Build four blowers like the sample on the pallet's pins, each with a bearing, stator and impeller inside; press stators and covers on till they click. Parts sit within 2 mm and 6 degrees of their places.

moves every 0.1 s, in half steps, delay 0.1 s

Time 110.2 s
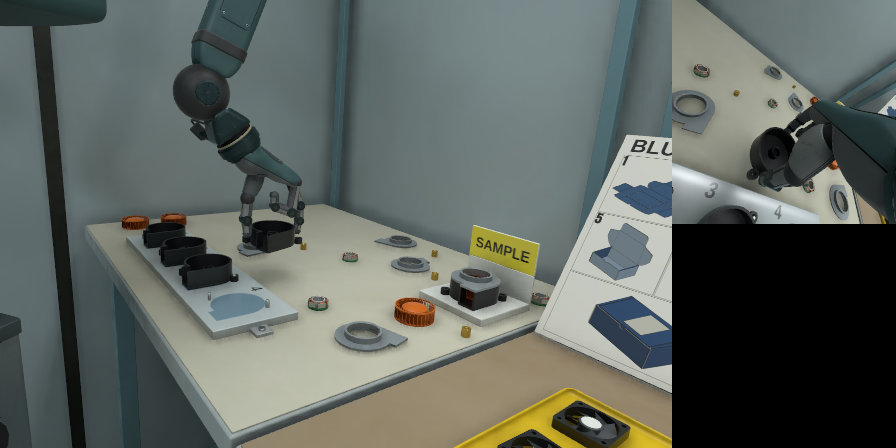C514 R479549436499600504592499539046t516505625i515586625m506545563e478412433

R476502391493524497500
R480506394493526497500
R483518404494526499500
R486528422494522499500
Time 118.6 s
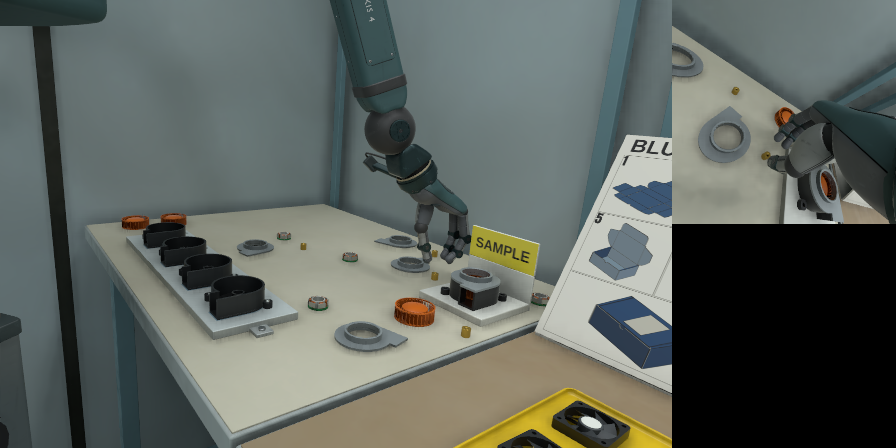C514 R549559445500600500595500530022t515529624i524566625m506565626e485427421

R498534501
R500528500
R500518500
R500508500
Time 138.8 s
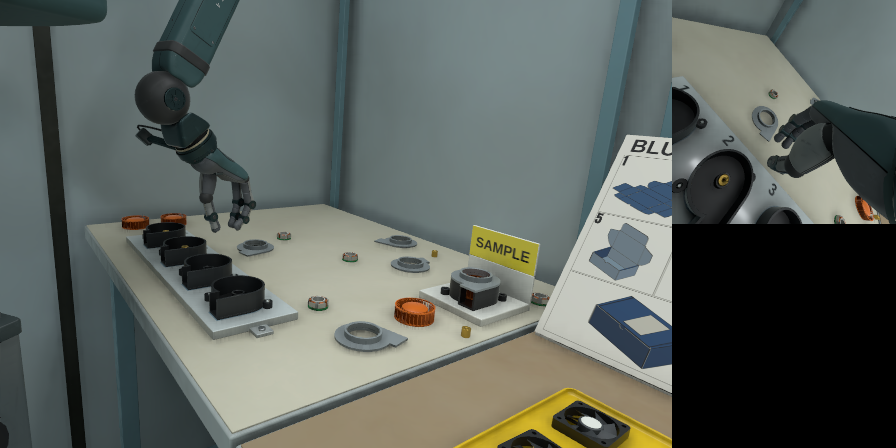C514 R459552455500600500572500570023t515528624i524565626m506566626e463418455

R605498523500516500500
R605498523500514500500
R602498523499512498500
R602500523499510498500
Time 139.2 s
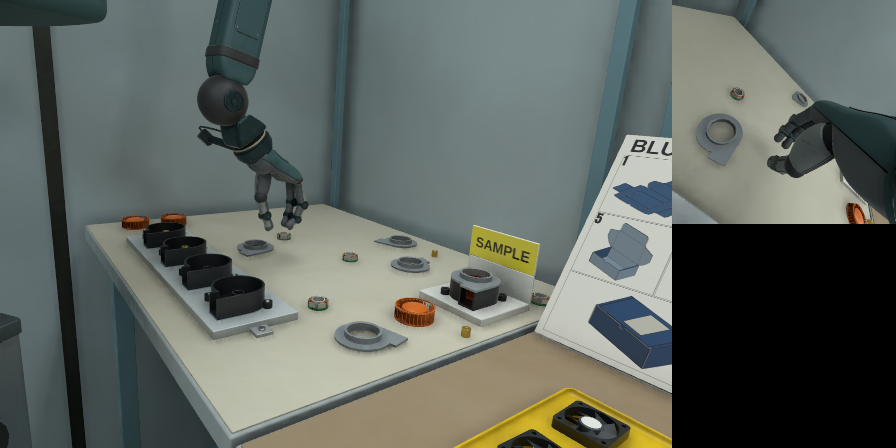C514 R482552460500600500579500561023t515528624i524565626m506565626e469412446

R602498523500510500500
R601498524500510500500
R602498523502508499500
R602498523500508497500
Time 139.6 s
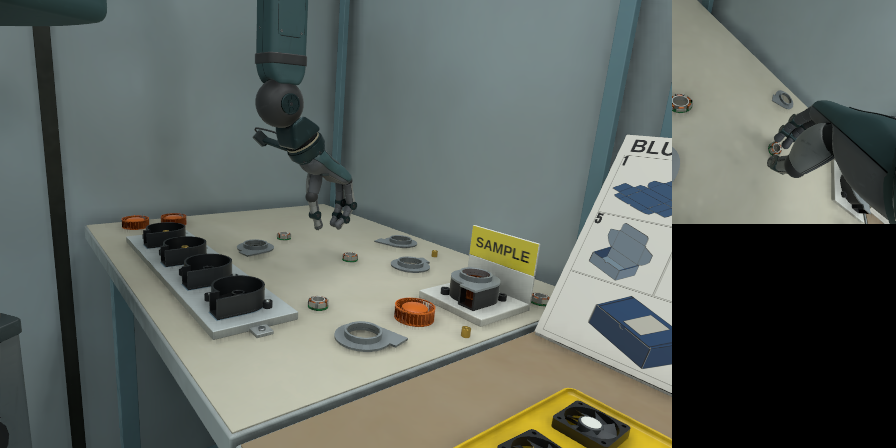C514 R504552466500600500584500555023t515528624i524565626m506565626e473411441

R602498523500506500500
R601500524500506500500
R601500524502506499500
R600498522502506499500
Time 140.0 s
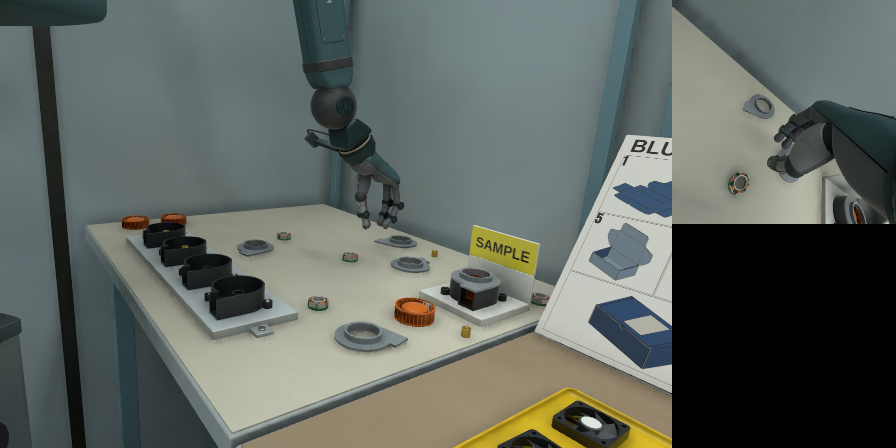C514 R526552471499600500586501550023t515528624i524565626m506565626e476416438

R600498522
R598502523500504497500
R584516521502504499500
R565528515
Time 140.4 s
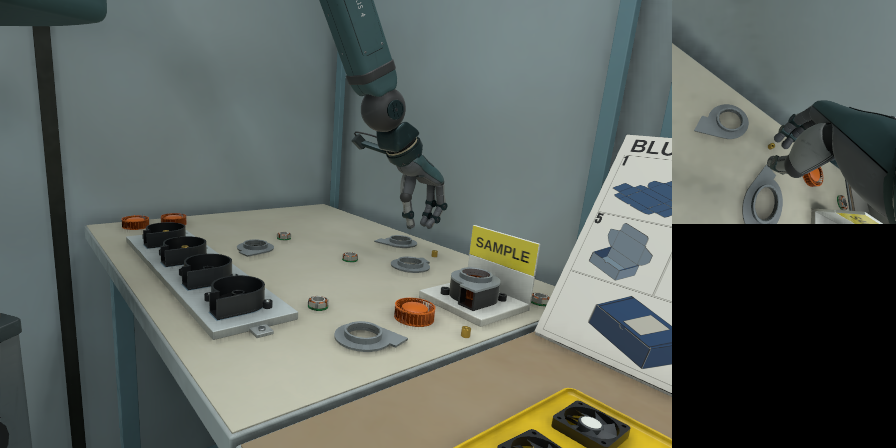C514 R548552477500600500588500547023t515528624i524565626m506565626e479426436

R539530506
R517524503500500497500
R504514499
hold
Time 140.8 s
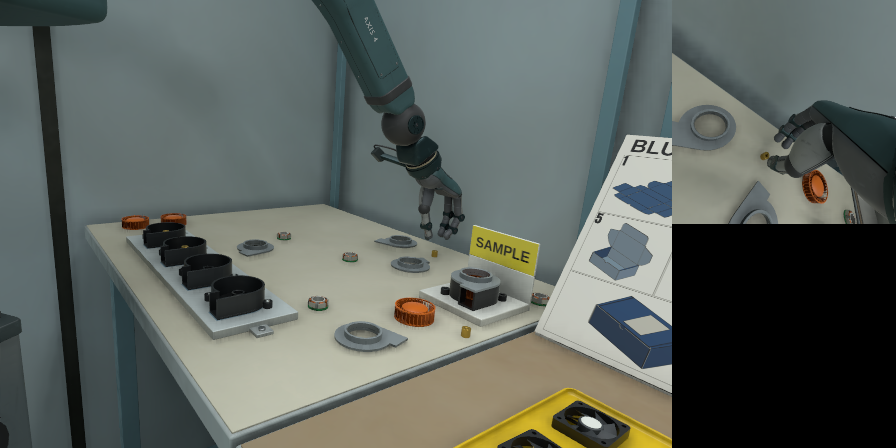C514 R555558478500600500588500547023t515528624i524565626m506565626e480439435

hold
R498500501
hold
hold
R500500500
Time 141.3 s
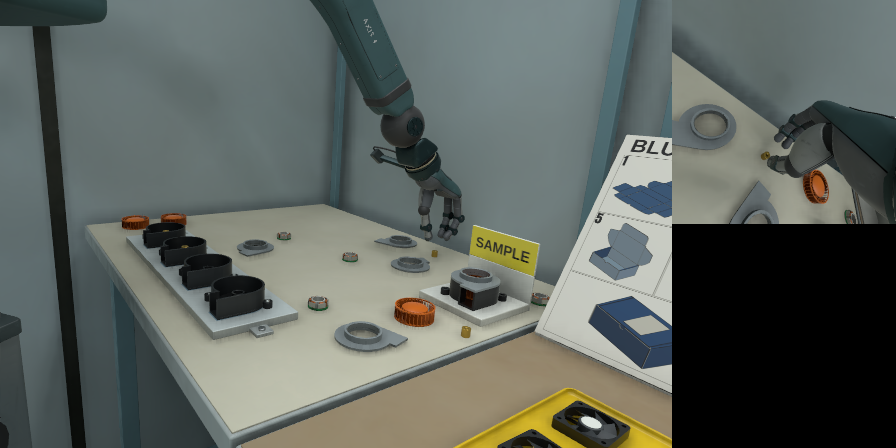C514 R555558478501600500588499547023t515528624i524565626m506565626e480439435

hold
R500502500
R500508500
R500518500
R501528502
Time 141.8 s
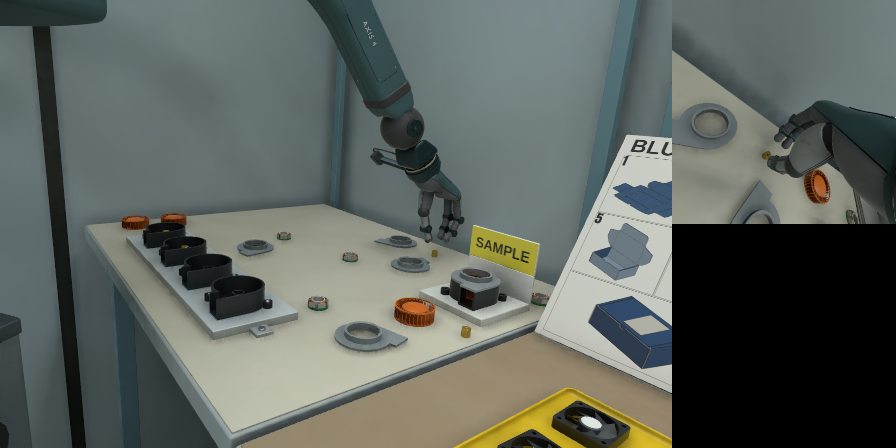C514 R555559478501600500588500547023t515528624i524565626m506565626e480440434

R500534500
R500528500
R500518500
R500508500
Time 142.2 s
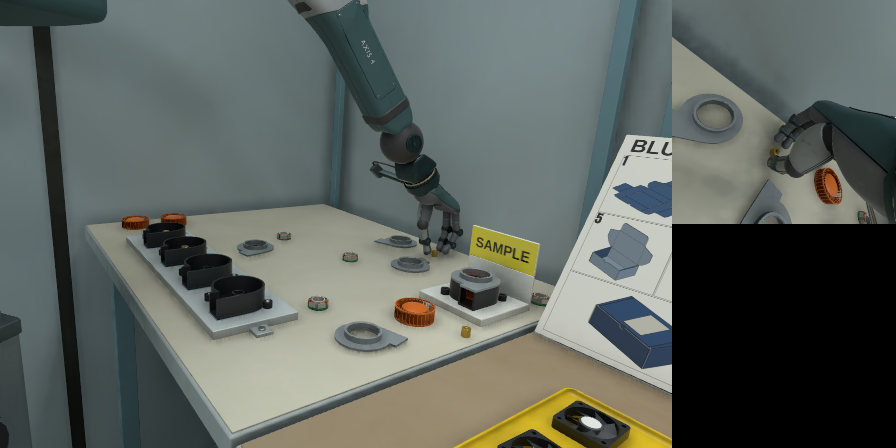C514 R555566478500600500588500547023t515528624i524565626m506565626e479447434

hold
hold
Rt500505500i500494500m500495500
hold
Rt500505500i500493500m500494500
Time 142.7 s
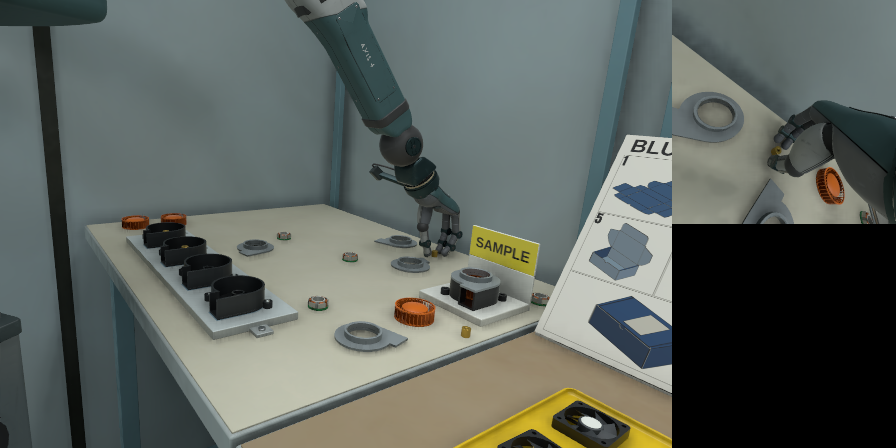C514 R555566478501600500588500547018t515530625i524562626m506563626e479449434

Rt500505500i500493500m500494500
Rt500505500i500493500m500494500
Rt500505500i500493500m500494500
Rt500500499i500497499m500494499
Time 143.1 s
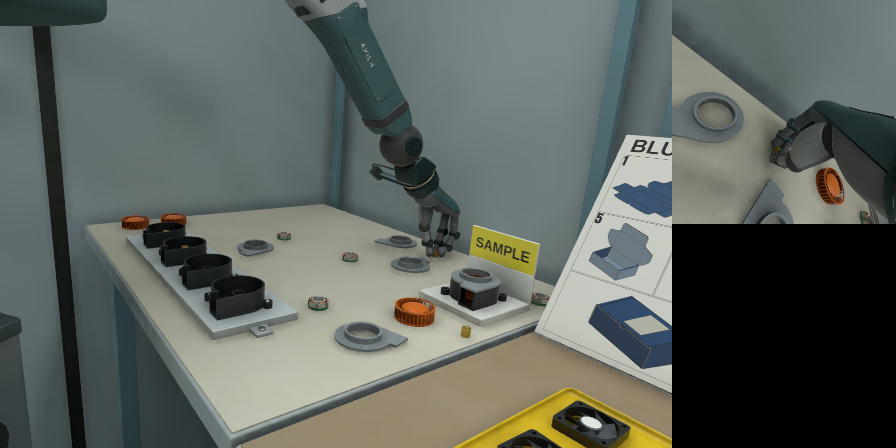C514 R555566478501600500588499547005t515535625i524555626m506556626e479449434

Rt500504498i499496498m500498498
Rt501510497i499496498m500498498
Rt501508498i499498499m500500499
hold
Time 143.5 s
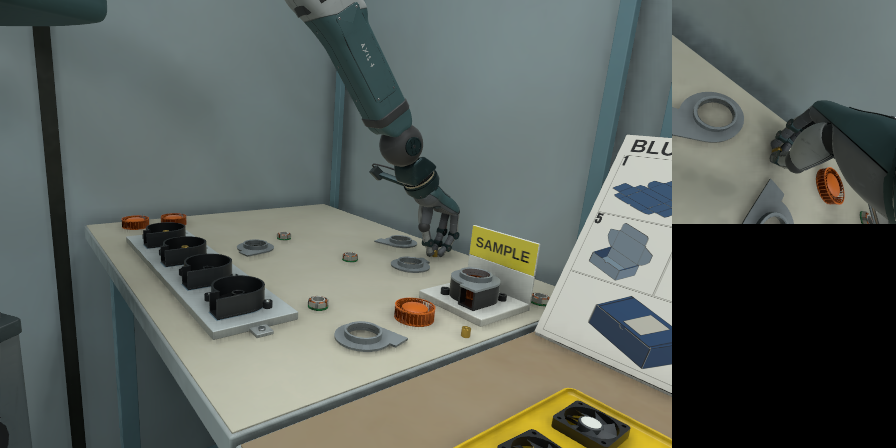C514 R555566478501600500588499547003t515536624i524553626m506555625e479449434

Ri499497499m500498499
Ri499496499m500497499
R500498500
R500484500
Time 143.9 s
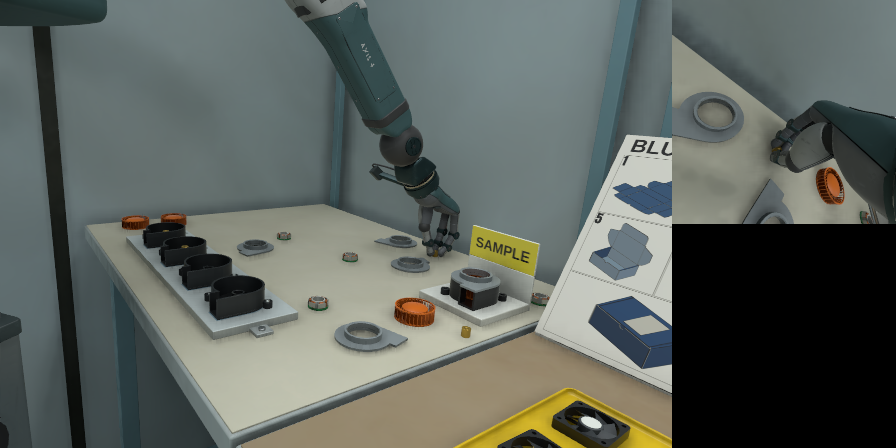C514 R555566478501600500588500547003t515536624i524554626m507555626e479449434

R499468498
R485450493
R466438483
R442450470
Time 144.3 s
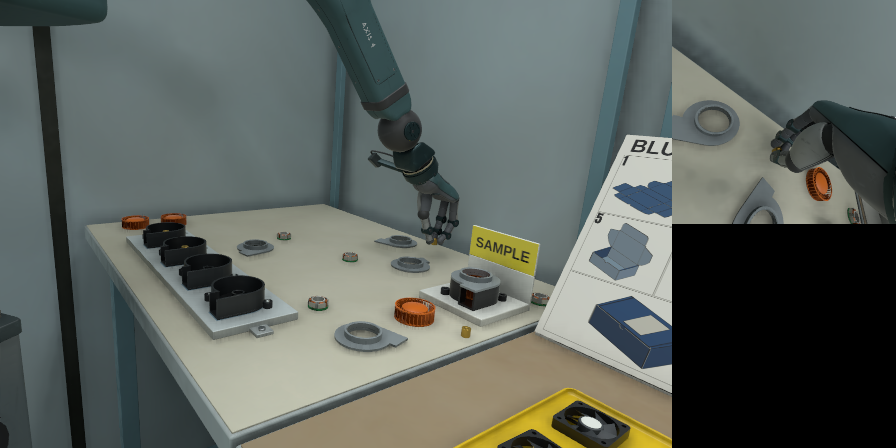C514 R553558477501600500588499547003t515536624i524554626m507555626e480440434

R421474458t501507498i499495498m499496498
R409490452t501508498
R406498452
R406502452
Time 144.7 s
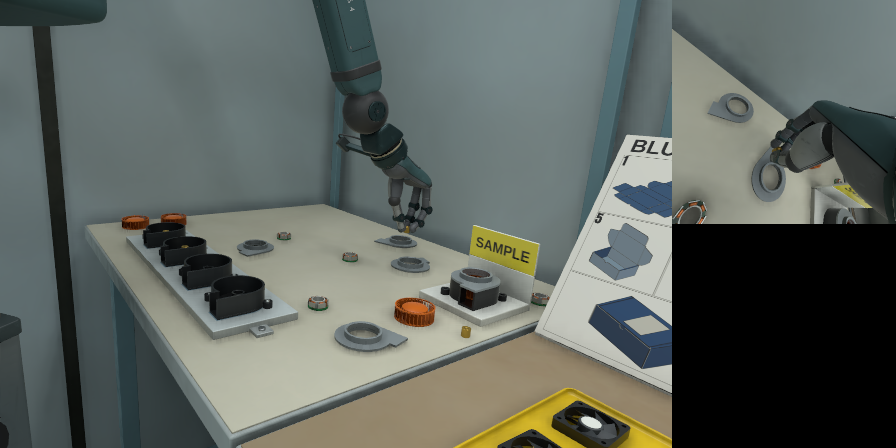C514 R536552468501600500588499547003t515537624i524553626m506555625e479421434

R406504452
R406502452
R406502452
R406502452
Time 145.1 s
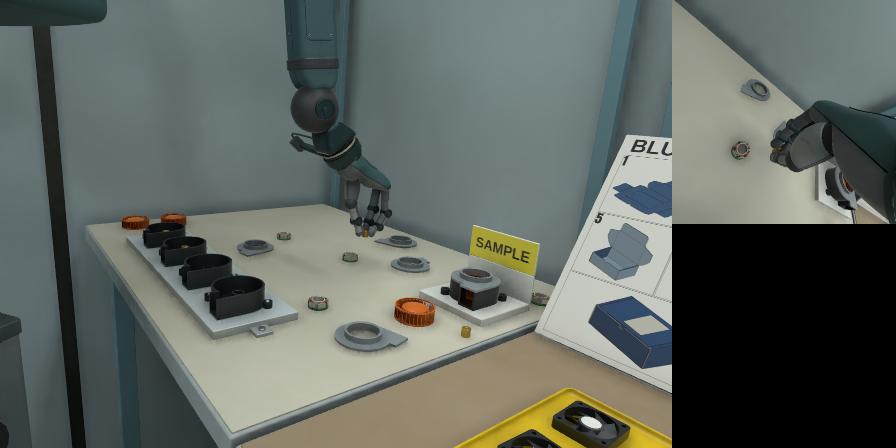C514 R515552457501600500588499547002t515537624i524553626m506555625e478414434

R409502452
R408502450
R406502452
R407502453
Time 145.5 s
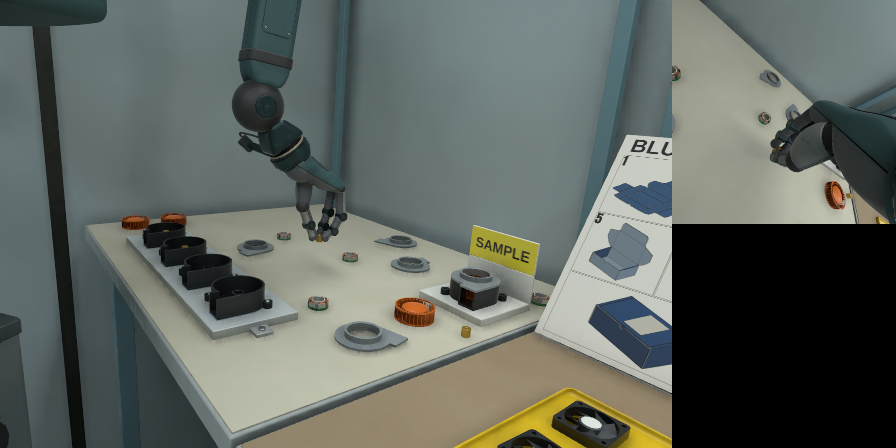C514 R495552447501600500589499547002t515537624i524553626m506555625e477412433

R407502453
R408502450
R409502452
R410502454
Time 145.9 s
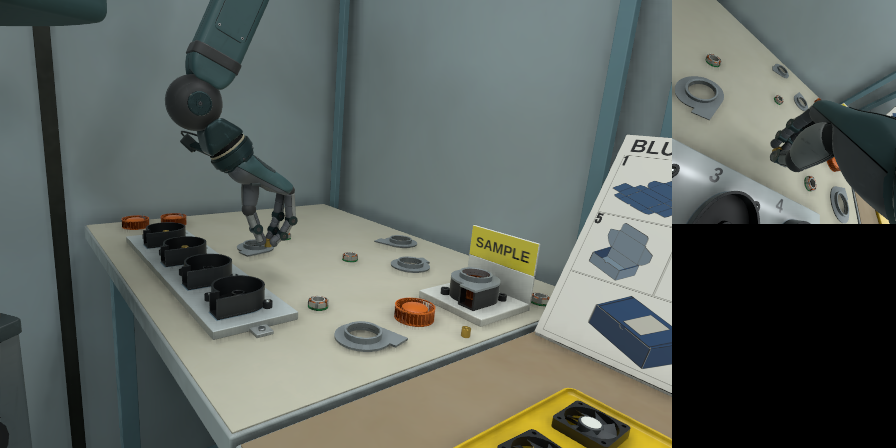C514 R475553436501600500589499546002t515537624i524553626m506555625e478417434

R414502456
R430510464
R450518475
R475524486
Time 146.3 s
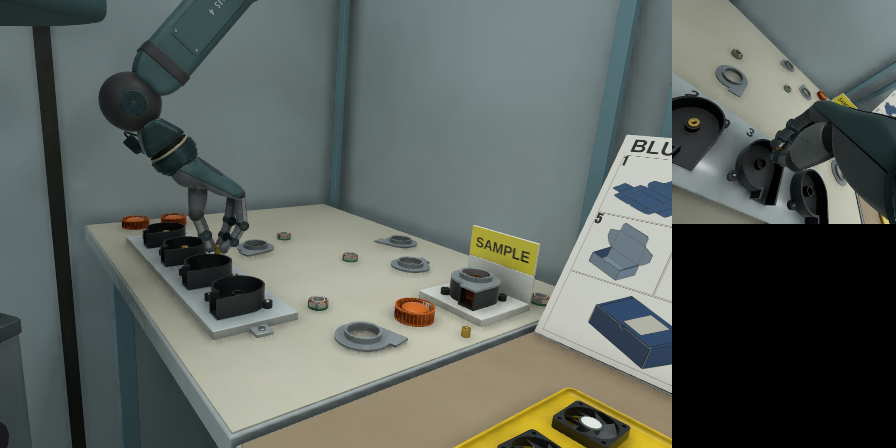C514 R458554427501600500589499547002t515537624i524553626m506555625e480428434

R492524496
R500514500
R500504500
hold
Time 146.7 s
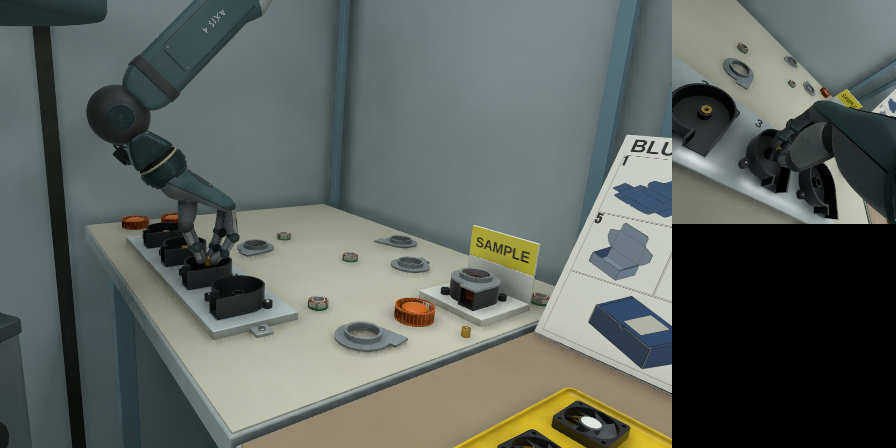C514 R456558426501600500589499547002t515537624i524553626m506555625e480435434

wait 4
R500504503
R501506504
R500508503
R500506500
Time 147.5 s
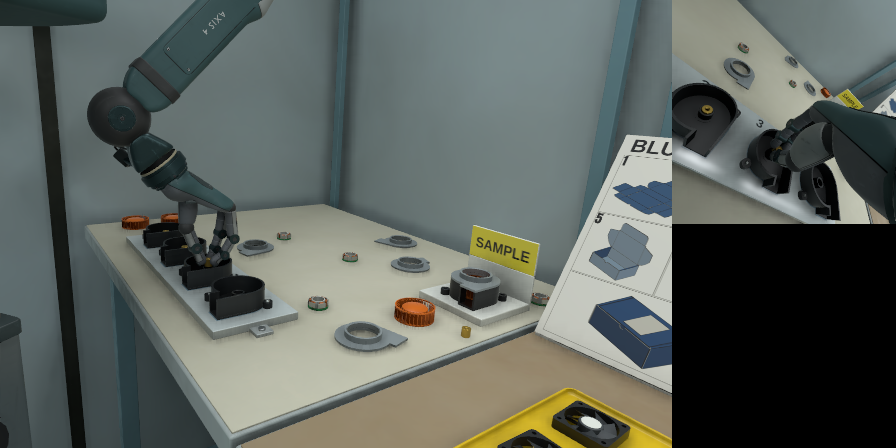C514 R456558427501600500588499547002t515537624i524553626m506555625e480436435

R500504500
R501502502
hold
R500500503500498500500
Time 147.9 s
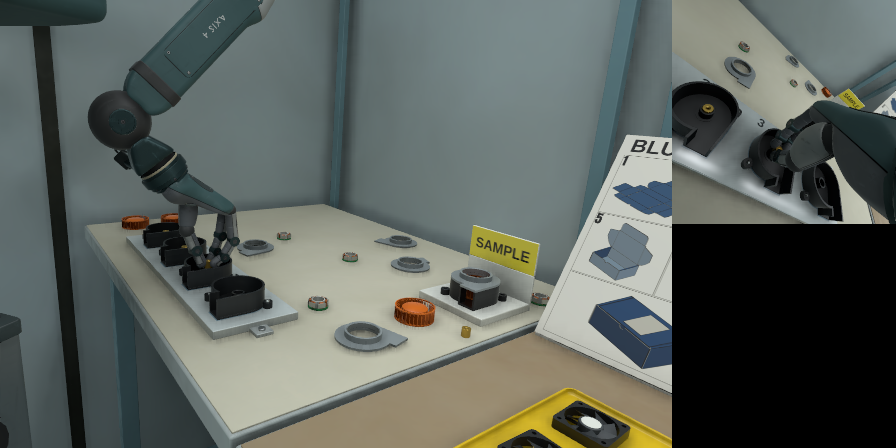C514 R456559427500600500588499547002t515537624i524553626m506554625e480436435

R498500501
R497500500
R499500498
R499500498500502500500t501507498m500498499
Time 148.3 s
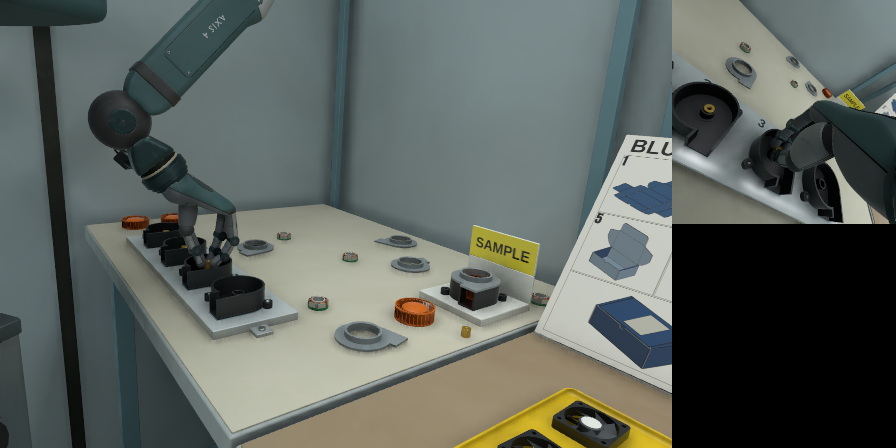C514 R456559427501600500588499547002t515537624i524553626m506554625e479437435

R500500497
R503500498
hold
R503500500
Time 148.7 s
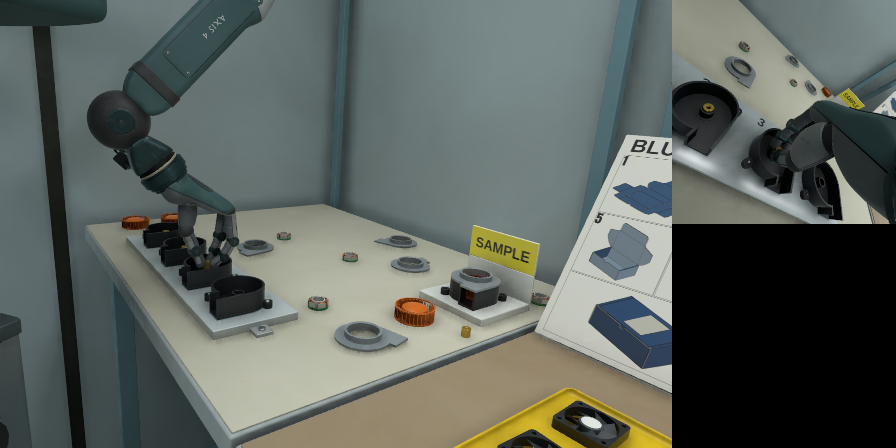C514 R456559427501600500588499547002t515537624i524553626m506555625e480437435

R501500502
R501500502
R500502503t501508498
R498502501t501508497
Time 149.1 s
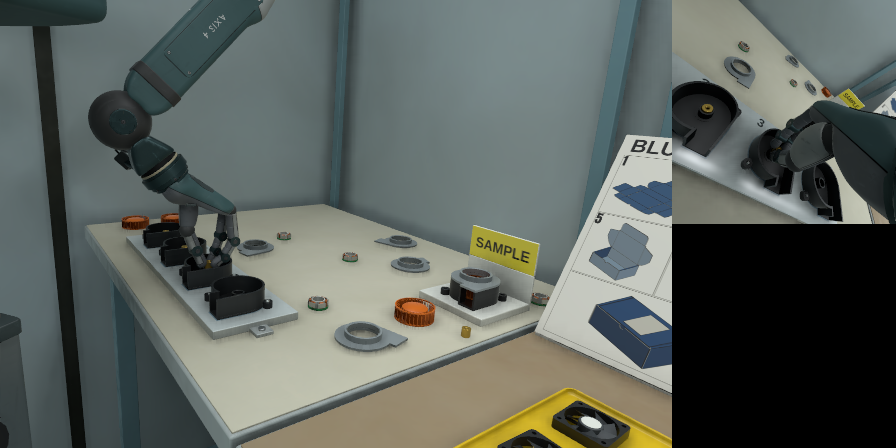C514 R456559427500600500588500547002t515537624i524553626m506555625e480436435

hold
hold
hold
Rt501505499
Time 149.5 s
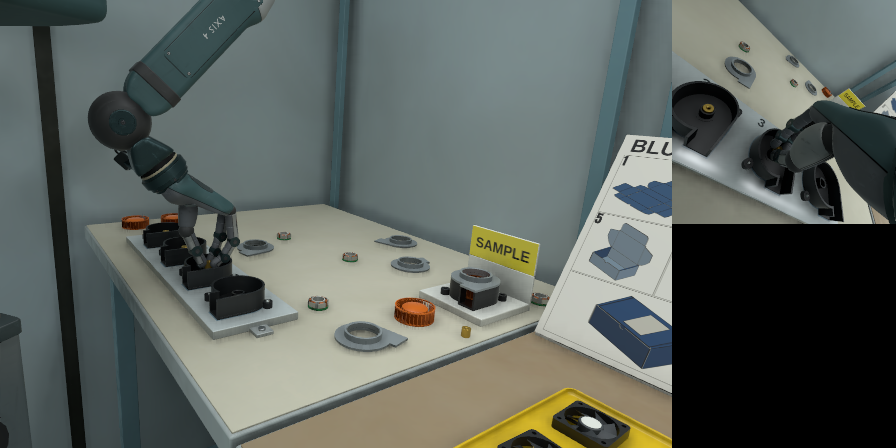C514 R456560427500600500588499547002t516538624i524553626m506555625e479437435

Rt500502500i499499500m500499500
Rt500499500i500501500m500501500
Rt500497500i500503500m500504500
Rt500496500i500505500m500505500
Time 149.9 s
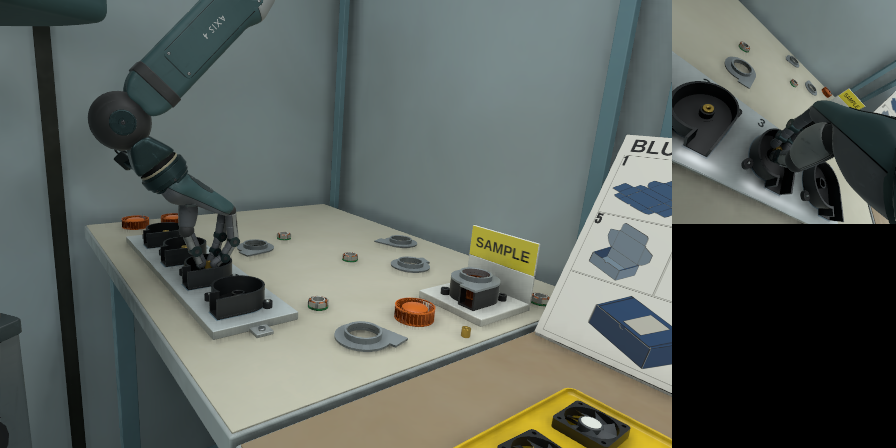C514 R456560427500600500588499547003t516536624i524554626m506555625e479437435

Ri500503500
Rt500499500i500505500
Rt500501500m500502501
hold
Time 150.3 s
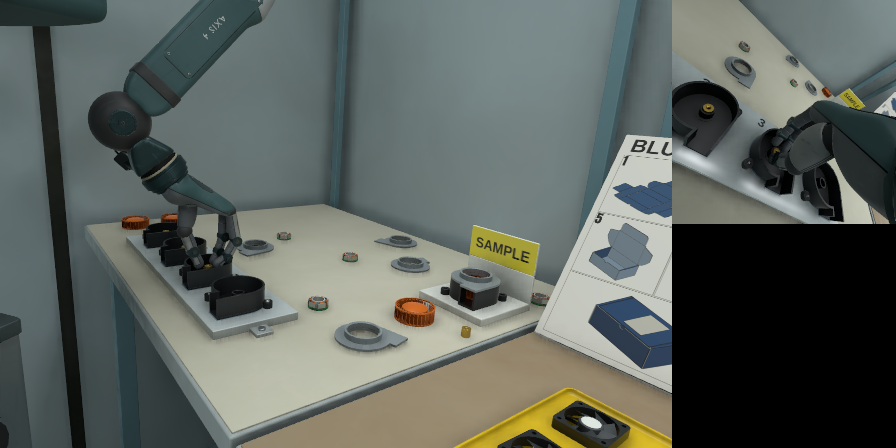C514 R456560427500600500588499547011t516533624i524558626m506559625e479437435

Rm500502500
hold
hold
R502484499t500495500i500505500m501507501
R508470497500502500500m501508501
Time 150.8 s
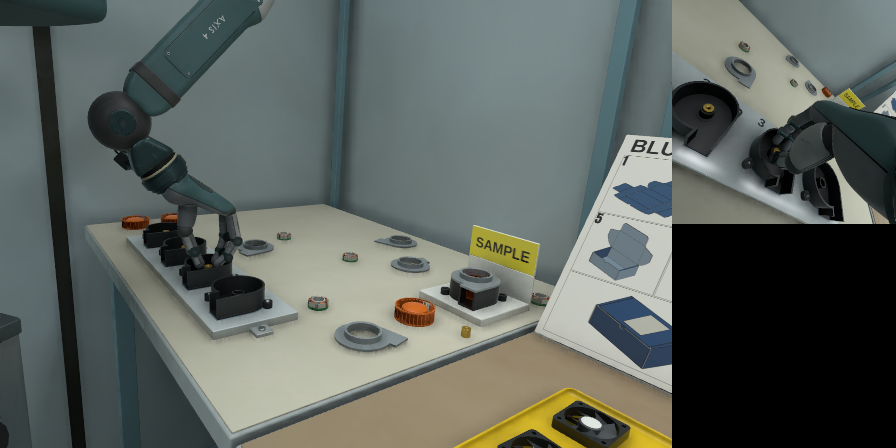C514 R456559427501600500588499547013t516534624i524561626m506561625e479437435

R532464489500512500500m500504500
R558468478500520500500
R581480469500524500500t500499500m500499500
R595492464500526500500
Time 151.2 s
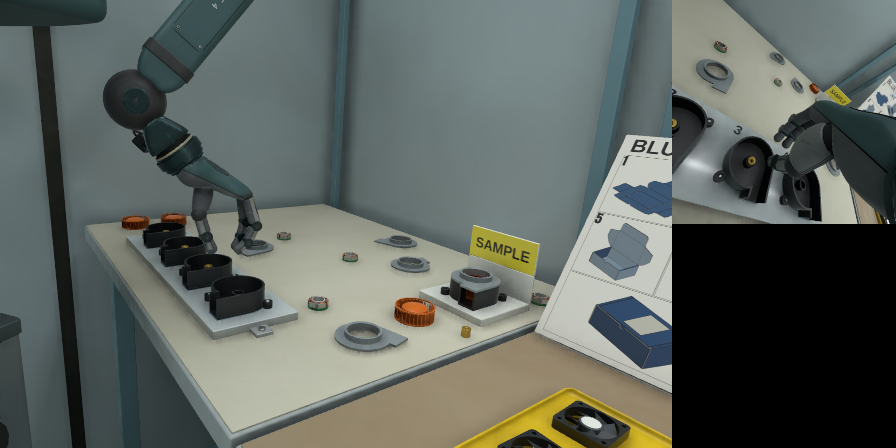C514 R465552424501600500593499537022t515529624i524566626m506566625e482426429

R601498462500526500500
R602498461500522500500
R601498462498520501500
R600498461500518500500
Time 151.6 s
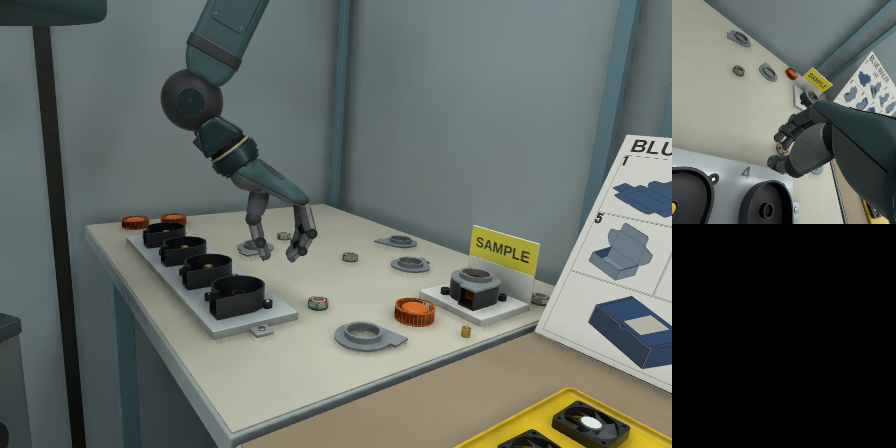C514 R487552416500600500598500520023t515529624i524566626m506566625e486416413

R600500461500516500500
R601498459499514498500
R601498459499512498500
R600498461500512500500
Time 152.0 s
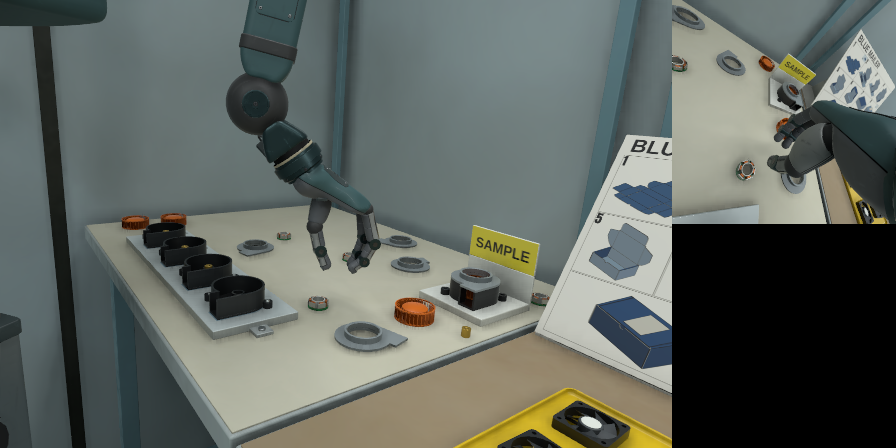C514 R509552408500600500600500508023t515529624i524566626m506566625e486411403

R600498461500510500500
R600498461499508498500
R600500461499508498500
R596502463500508500500
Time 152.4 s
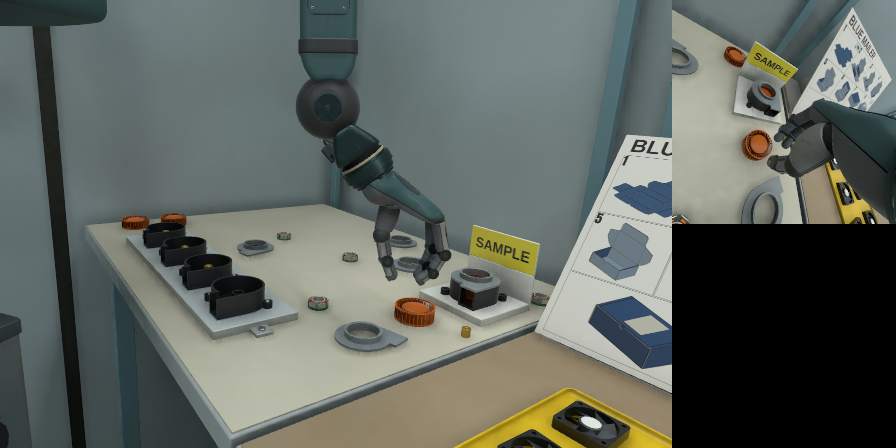C514 R531552400500600500600500501023t515529624i524566626m506566625e487412396

R584514467500506500500
R567528474499506498500
R540530484
R517524493
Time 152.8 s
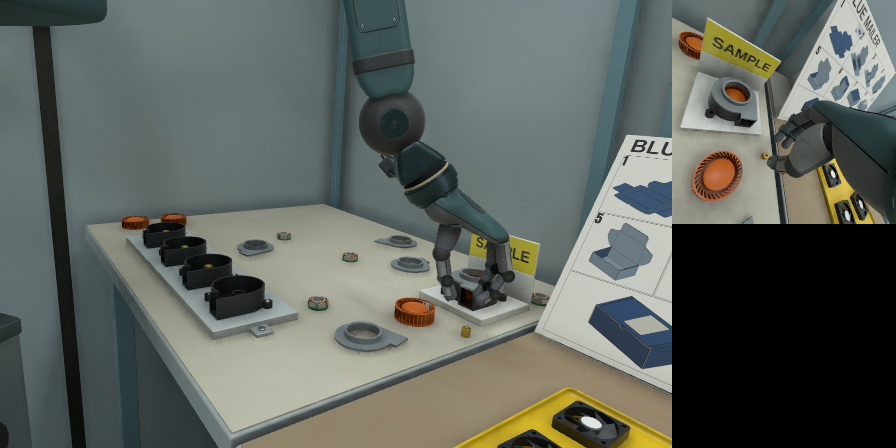C514 R548556394500600500600500496023t515529624i524566626m506566625e488419392

R503514498
hold
hold
hold
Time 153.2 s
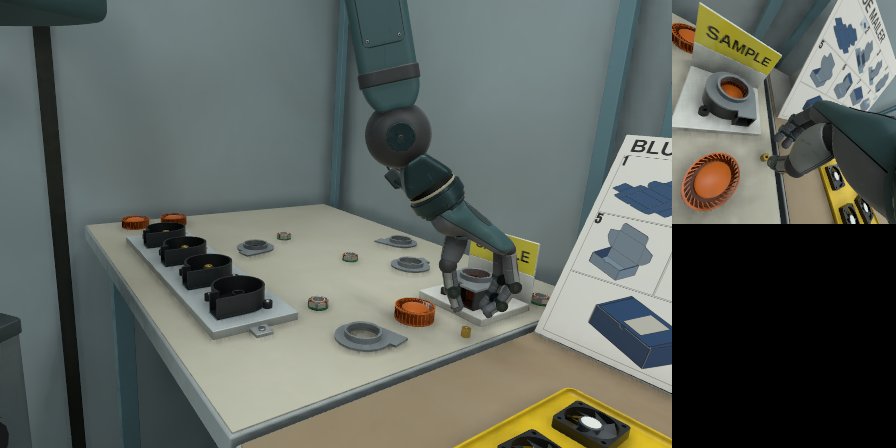C514 R549558393500600500600500496023t515529624i524566626m506566625e489423392

hold
R498508501500500500500
R496518501
R496526501
R498532501
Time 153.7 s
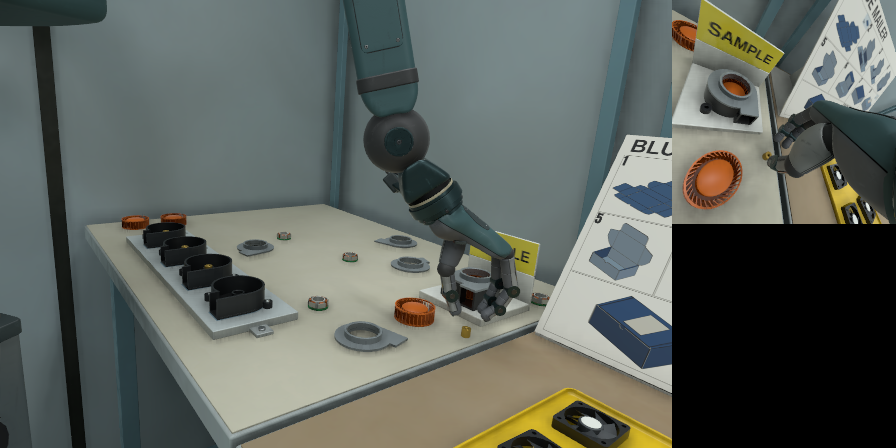C514 R548560393500600500600500496023t515529624i524566626m506566625e489425392

R498528501
R498518501
hold
hold
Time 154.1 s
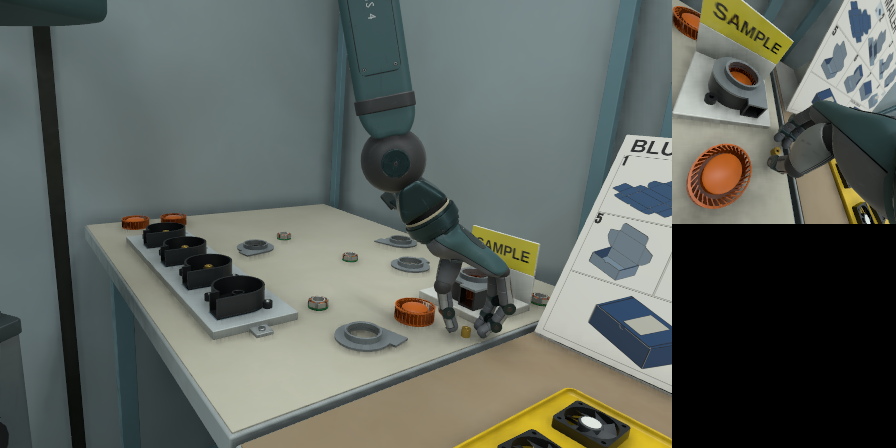C514 R548566393500600500600500496023t515529624i524566626m506566625e489430392

hold
Rt500505500i499494500m500495500
hold
Rt500505500i500493500m500494500
Rt500504500i500493500m500494500
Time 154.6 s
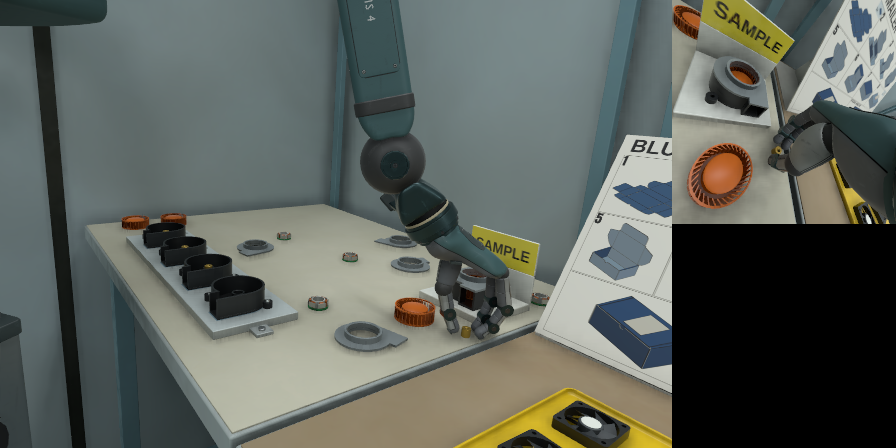C514 R548566393500600500600500496015t516532624i524562626m506562626e489431392

Rt500504500i500493500m500494500
Rt500504500i500493499m500494500
Rt499500500m500494500
Rt500504499i499497499m500498499
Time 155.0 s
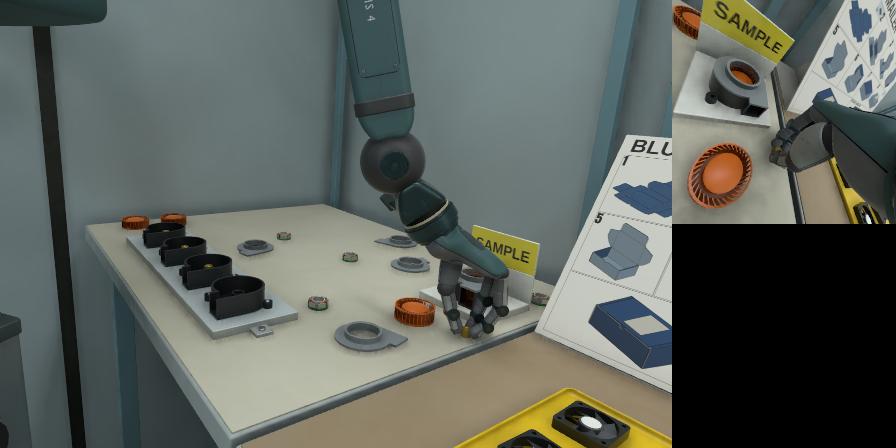C514 R548566393500600500600500496005t516535625i524554626m507556626e489431392

Rt501509497i499497499m500498498
R500502500
hold
Rt500507498m499497498
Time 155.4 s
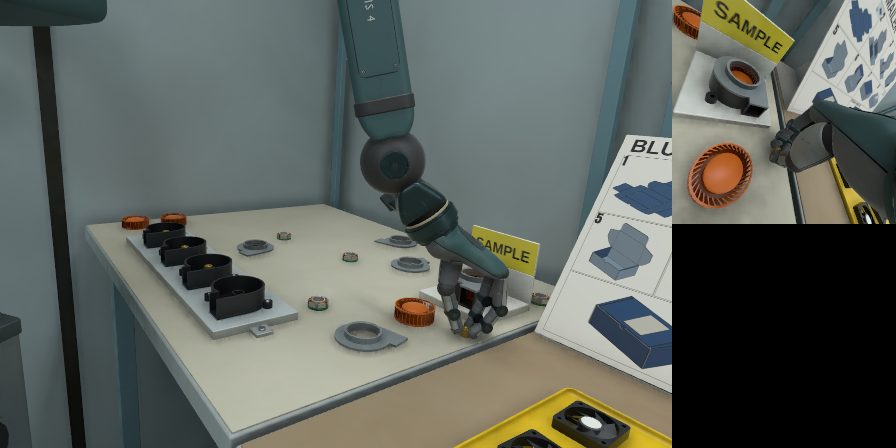C514 R548566393500600500600500496003t516536624i524553626m507555626e489431392

Ri499496498
hold
hold
R500484500t501507498
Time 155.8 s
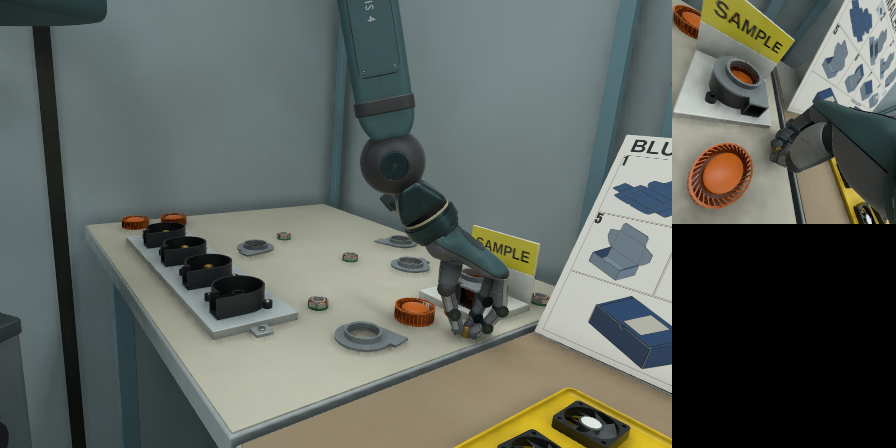C514 R548566393500600500600500496003t515536624i524553625m506555625e489431392

R497466500
R484448502
R464438504
R435452509500498500500
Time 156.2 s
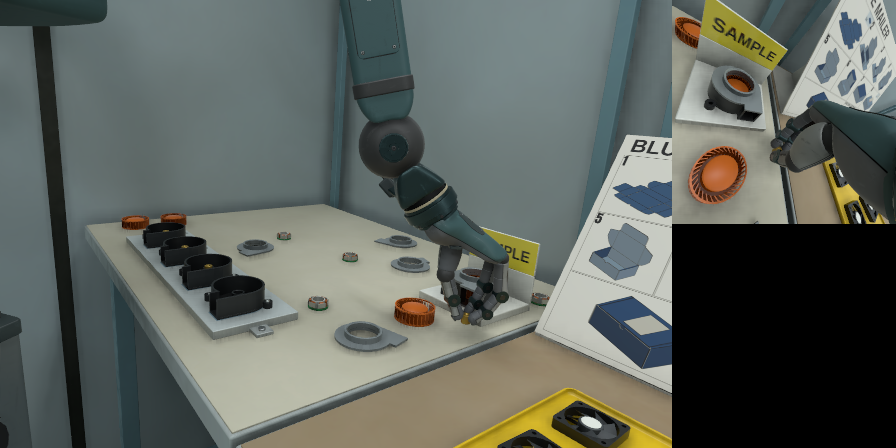C514 R547560393500600500600500496003t515537624i524553625m506555625e489424392

R413474513
R402490514
R397498515501498502500
R396502516498496501500
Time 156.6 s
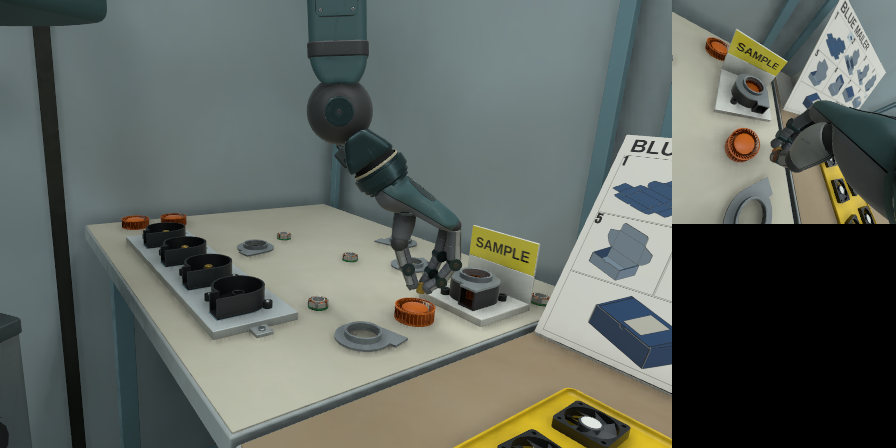C514 R529552396501600500600499497003t515537624i524553625m506555625e487413393

R397502515498496501500
R397502515501496502500
R396502516501496502500
R397502515500496500500
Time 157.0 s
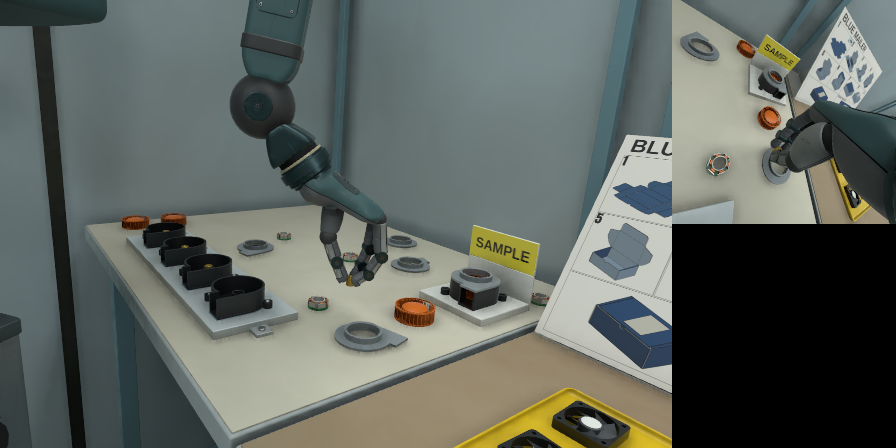C514 R507552399501600500600499500003t515537624i524553625m506555625e487412395

R398502516500494500500
R400502515501494502500
R406504513501494502500
R424510510
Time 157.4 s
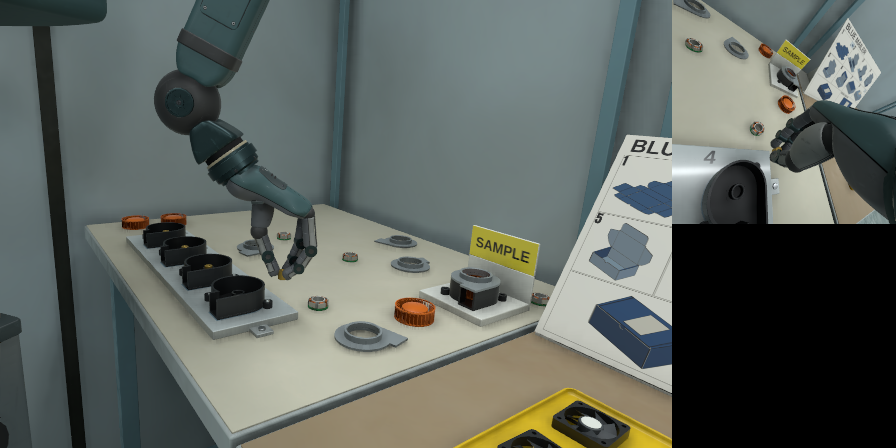C514 R484552402501600500600499504003t515537624i524553625m506555625e488418398

R447518508500496500500
R472522505
R490522503
R498516501
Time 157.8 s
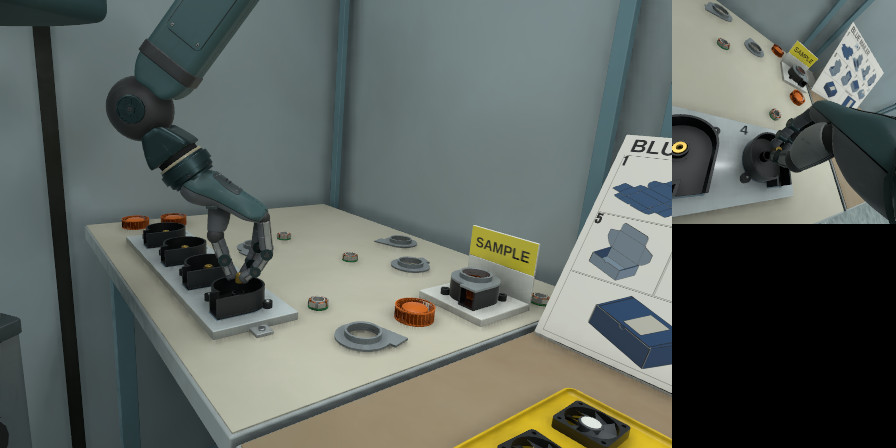C514 R472556403501600500600499507003t515537624i524553625m506555625e489427401

hold
hold
hold
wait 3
R498504501
